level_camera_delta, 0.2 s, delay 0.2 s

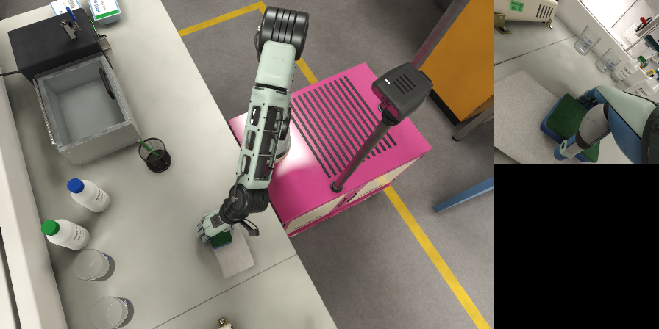R -83 1002 195, 0 100 0, -93 0 -38, 77, tips 12 -6 104, 17 84 105, 3 84 105, -10 84 102, -24 83 88. Camera 1027, 1 92 39, 100 -1 0

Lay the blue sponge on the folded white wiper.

R500473502500500500501t500500500i500501500m500501500r500501499l500501500
